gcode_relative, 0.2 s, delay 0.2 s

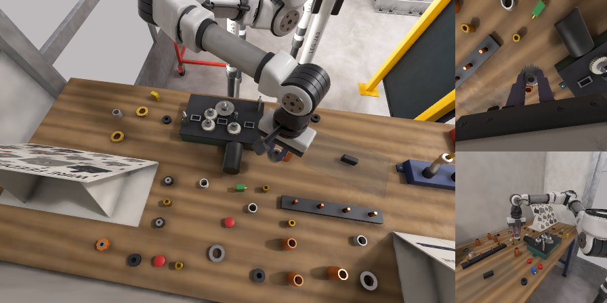R 655 33 119, 1 1 -100, -43 -90 -2, 21. Base. Camera 911 -53 609, -44 -7 -90, -16 99 0

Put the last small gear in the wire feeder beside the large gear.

G91 G1 X-34.9 Y-29.9 Z4.9 A0.0 B0.1 C-5.1 S10.9
